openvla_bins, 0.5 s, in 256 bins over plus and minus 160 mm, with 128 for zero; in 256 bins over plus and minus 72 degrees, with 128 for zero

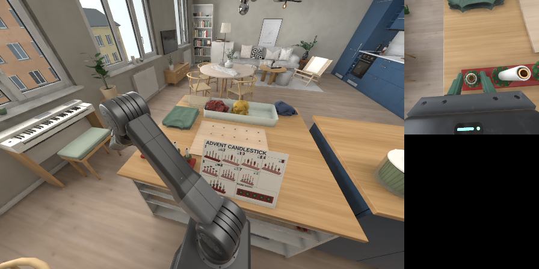R -383 54 902, 14 32 94, 97 17 -20, 40. Base. Head 15 40. Camera 755, 0 -76 -64

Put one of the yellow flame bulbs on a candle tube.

150 81 96 126 129 130 93 128 128 128 128 128
